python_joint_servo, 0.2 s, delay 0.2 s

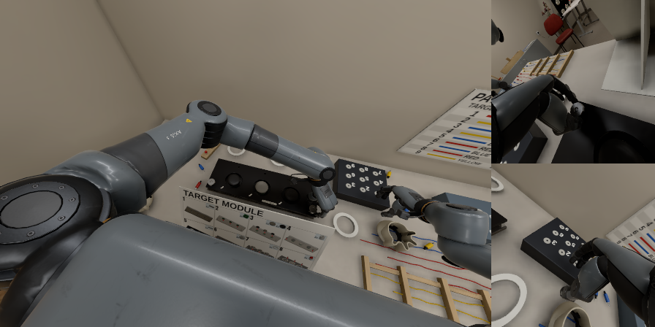R joints 37 104 -90 118 -3 -17 102, 451 -399 106, 0 1 -100, 100 2 0, 52, tips 17 12 124, 27 81 124, 6 81 125, -13 40 67. L joints 73 14 -92 83 109 -46 -61, 384 -176 59, 0 -1 -100, 62 78 -1, 13, tips 16 -25 123, 25 -66 125, 6 -44 66, -13 -41 58. Torso joints 746. Base. Head 17 57. Camera 117 21 687, 52 16 -84, 29 -96 0
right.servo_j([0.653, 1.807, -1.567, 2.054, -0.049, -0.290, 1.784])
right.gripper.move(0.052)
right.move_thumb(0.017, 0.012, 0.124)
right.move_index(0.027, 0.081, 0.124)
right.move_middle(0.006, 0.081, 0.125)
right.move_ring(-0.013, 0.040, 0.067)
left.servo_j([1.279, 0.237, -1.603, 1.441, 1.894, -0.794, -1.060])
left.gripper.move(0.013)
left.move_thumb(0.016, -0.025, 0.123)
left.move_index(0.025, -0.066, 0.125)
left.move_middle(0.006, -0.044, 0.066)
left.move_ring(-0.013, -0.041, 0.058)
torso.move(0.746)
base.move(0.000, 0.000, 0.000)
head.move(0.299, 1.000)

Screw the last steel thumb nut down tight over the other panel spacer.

right.servo_j([0.660, 1.812, -1.570, 2.061, -0.037, -0.292, 1.773])
right.move_thumb(0.017, 0.013, 0.124)
right.move_ring(-0.013, 0.040, 0.068)
left.servo_j([1.268, 0.086, -1.521, 1.201, 1.986, -1.129, -1.491])
left.gripper.move(0.000)
left.move_thumb(0.018, -0.036, 0.121)
left.move_index(0.024, -0.055, 0.122)
left.move_middle(0.006, -0.045, 0.064)
left.move_ring(-0.013, -0.042, 0.057)
torso.move(0.744)
